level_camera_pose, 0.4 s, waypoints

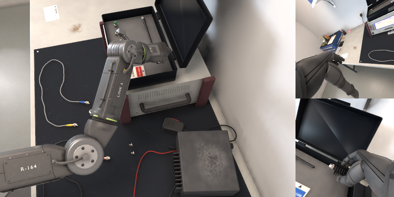R 29 667 585, 7 90 42, 95 -19 25, 27, tips 13 19 104, 20 59 105, 5 59 105, -9 35 47, -18 35 43. L -714 591 690, 0 100 0, -52 0 -86, 81, tips 13 10 103, 18 -89 104, 3 -89 105, -11 -90 102, -24 -88 86. Camera 969, -1 85 52, 100 1 0
R507667396507590542595481525027t500500500i500500500m500500500r500500500l500500500 L321648422500600500448500414081t500500500i500500500m500500500r500500500l500500500

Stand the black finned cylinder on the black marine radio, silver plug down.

R522668369531594517583465544013t501511497i499495499m500495499
